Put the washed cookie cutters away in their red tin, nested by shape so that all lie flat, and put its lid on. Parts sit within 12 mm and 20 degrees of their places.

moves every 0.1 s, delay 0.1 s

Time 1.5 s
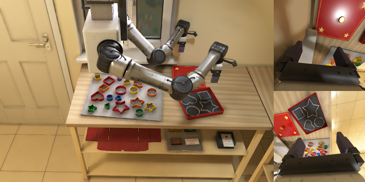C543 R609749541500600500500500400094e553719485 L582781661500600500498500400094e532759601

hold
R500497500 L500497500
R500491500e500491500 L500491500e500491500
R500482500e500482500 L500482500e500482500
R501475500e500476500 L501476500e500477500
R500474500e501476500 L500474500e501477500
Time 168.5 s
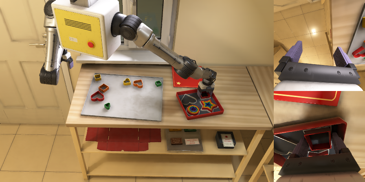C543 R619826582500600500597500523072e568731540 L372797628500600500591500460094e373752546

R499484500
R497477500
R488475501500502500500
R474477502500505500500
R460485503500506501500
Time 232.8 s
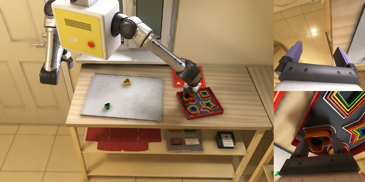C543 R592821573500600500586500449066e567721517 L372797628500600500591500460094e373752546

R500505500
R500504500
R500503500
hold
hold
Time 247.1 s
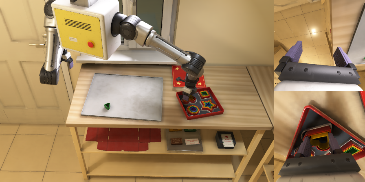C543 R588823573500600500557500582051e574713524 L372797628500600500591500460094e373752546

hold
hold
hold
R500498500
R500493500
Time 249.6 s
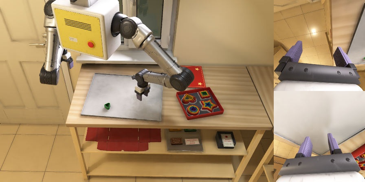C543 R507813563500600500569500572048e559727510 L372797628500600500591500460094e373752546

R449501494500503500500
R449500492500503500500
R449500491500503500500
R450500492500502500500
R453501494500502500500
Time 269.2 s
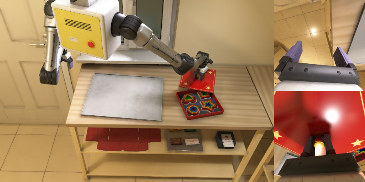C543 R611814611500600500569500427029e567735551 L372797628500600500591500460094e373751546

R497500470500518500500
R497500470500518500500
R497499470500518500500
R497499471500518500500
R497500470500518500500
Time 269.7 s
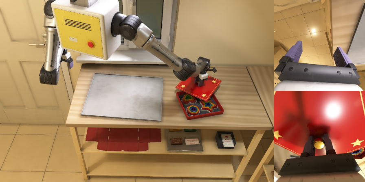C543 R610814595500600500540500408029e567732536 L372797628500600500591500460094e373751546

R497500470500517500500
R498499470500517500500
R498499470500518500500
R497499470500518500500
R497500472500517500500e499487480
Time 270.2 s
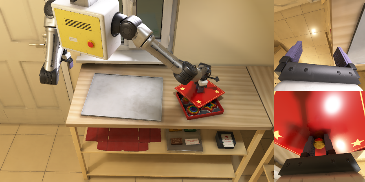C543 R608814579500600500508500400029e565727522 L372797628500600500591500460094e373751546

R498501474500515500500
R499501477500513500500
R498502480500512501500
R498503483500510500500
R499504486500508500500
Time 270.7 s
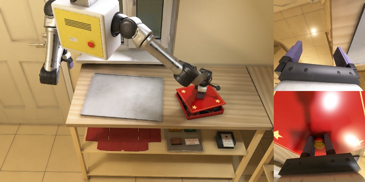C543 R607814566500600500480500402029e564722514 L372797628500600500591500460094e373751546

R499506491500505500500
R499507496500503500500
R499506500
R500504501
R500502500
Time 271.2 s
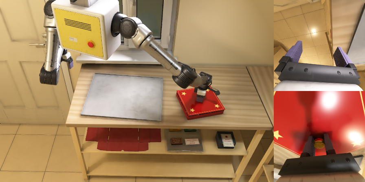C543 R606818562500600500472500404029e562724512 L372796628500600500591500460094e373751546

hold
hold
hold
hold
R500500500
R500501501
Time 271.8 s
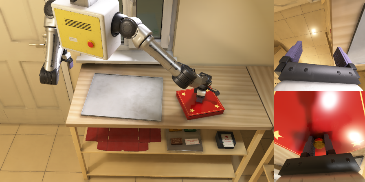C543 R606818562500600500472500404029e562724512 L372797628500600500591500460094e373751546

R500502501
R501502500
R501502500
R500502500
R500502500
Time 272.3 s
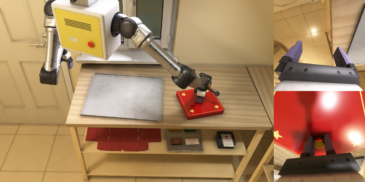C543 R606820562500600500472500404029e562725513 L372797628500600500591500460094e373751546

R500502500
R500502500
R500502500
R500499500
hold
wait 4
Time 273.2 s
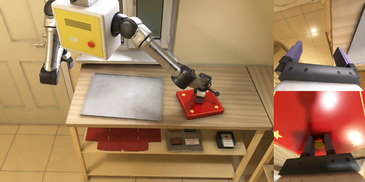C543 R606820562500600500472500404029e561726513 L372796628500600500591500460094e373752546

R500500500
R500503500
R500505500
R499507499
hold
hold
R499505499
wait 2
R499504499
hold
R499505499
hold
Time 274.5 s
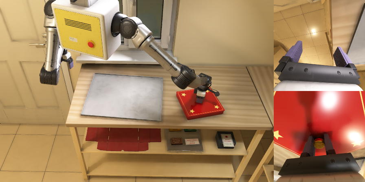C543 R606820562500600500472500404029e561726513 L372797628500600500591500460094e373752546

hold
R499506499
R499508499
R499509499
R499510499
R499510499
R499510499
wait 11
R499509499
R499505499
R499502499
R499500500
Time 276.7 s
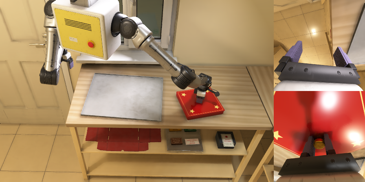C543 R606821562500600500472500404029e561726513 L372797628500600500591500460094e373752546

hold
R499500500
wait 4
R500501500
hold
hold
hold
R500499500
hold
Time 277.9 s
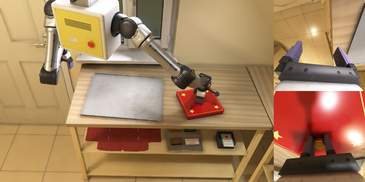C543 R606821562500600500472500404029e561726513 L372796628500600500591500460094e373751546

hold
hold
R500500500500500500521
hold
hold
hold
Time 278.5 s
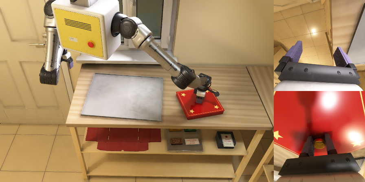C543 R606820562500600500472500404038e561726513 L372796628500600500591500460094e373751546

hold
hold
hold
R501496500
R501491500
R501483500
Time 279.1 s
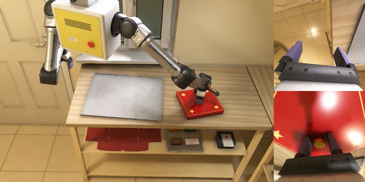C543 R606819562500600500472500404050e561726513 L372796628500600500591500460094e373751546

R500476500500500500540
R497468500500500500540
R492464500500500500540
R479466501500500501540
R465472502500500501532
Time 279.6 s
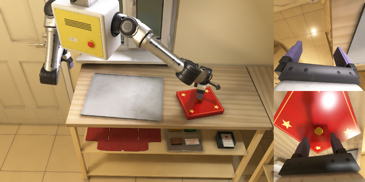C543 R604804562501600500472501404066e565713507 L372797628500600500591500460094e373751546

R455481503
R452487503
R453490503e481508481
R455491502e477515481
R460493502
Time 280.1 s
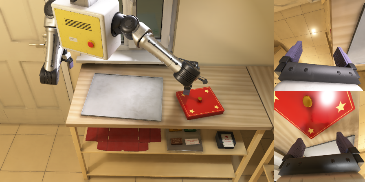C543 R580795564500600500472500404094e561707497 L372797628500600500591500460094e373751546

R467494502
R473495502
R476496502
R482497502
R489498501
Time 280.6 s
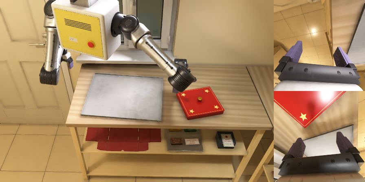C543 R564792565500600500472500404094e554710492 L372796628500600500591500460094e373752546

R494499500
R496499501
R497500501
R498500500
hold
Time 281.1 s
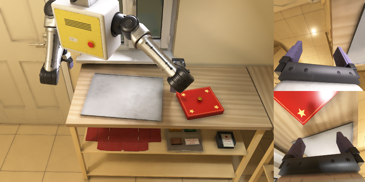C543 R561791565500600500472500404094e553711491 L372797628500600500591500460094e373752546

hold
hold
hold
hold
hold
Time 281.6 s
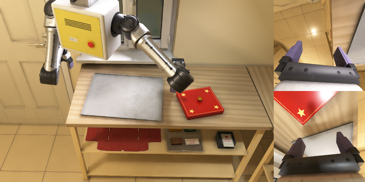C543 R561791565500600500472500404094e553711491 L372797628500600500591500460094e373752546

hold
hold
hold
hold
hold
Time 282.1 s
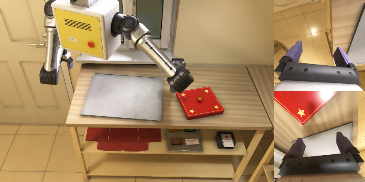C543 R561791565500600500472500404094e553711491 L372797628500600500591500460094e373752546

done
